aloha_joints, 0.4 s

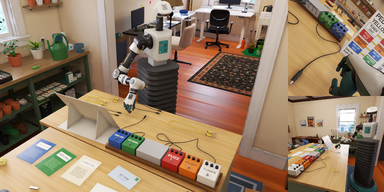R joints -16 33 119 -1 -82 64, 348 -420 52, 0 0 -100, 66 -75 0, 11, tips 18 28 106, 18 66 107, 6 43 74, -10 40 66, -22 39 59. Torso joints 430. Base. Camera 1820 -1005 1051, -80 37 -48, 42 91 0
[-0.272, 0.576, 2.076, -0.026, -1.435, 1.116, 0.12, 0.018, 0.028, 0.106, 0.018, 0.066, 0.107, 0.006, 0.043, 0.074, -0.010, 0.040, 0.066, -0.022, 0.039, 0.059, 0.430, 0.000, 0.000, 0.000]

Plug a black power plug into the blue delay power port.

[-0.271, 0.575, 2.075, -0.026, -1.436, 1.115, 0.12, 0.018, 0.028, 0.106, 0.017, 0.066, 0.107, 0.006, 0.043, 0.073, -0.010, 0.040, 0.065, -0.021, 0.039, 0.059, 0.430, -0.047, -0.031, -0.001]
